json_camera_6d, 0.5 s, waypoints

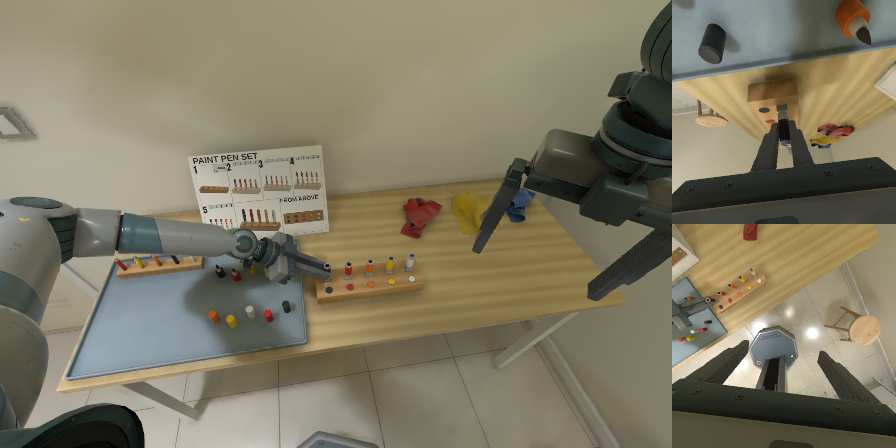R 260 51 382, 0 67 74, 86 38 -34, 128. L -33 133 834, 76 34 56, -15 -74 66, 19. Base. Camera 807, 0 -67 -75
{"right": {"position": [0.260, 0.051, 0.382], "rotation": [0.513, -0.638, 0.574, 0.858, 0.380, -0.344], "gripper": 0.128}, "left": {"position": [-0.033, 0.133, 0.834], "rotation": [-0.635, 0.584, 0.506, -0.152, -0.736, 0.660], "gripper": 0.019}, "base": [0.000, 0.000, 0.000]}

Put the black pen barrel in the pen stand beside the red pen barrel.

{"right": {"position": [0.260, 0.052, 0.382], "rotation": [0.513, -0.638, 0.574, 0.858, 0.380, -0.344], "gripper": 0.128}, "left": {"position": [-0.033, 0.140, 0.839], "rotation": [-0.634, 0.584, 0.507, -0.150, -0.736, 0.660], "gripper": 0.042}, "base": [0.000, 0.000, 0.000]}
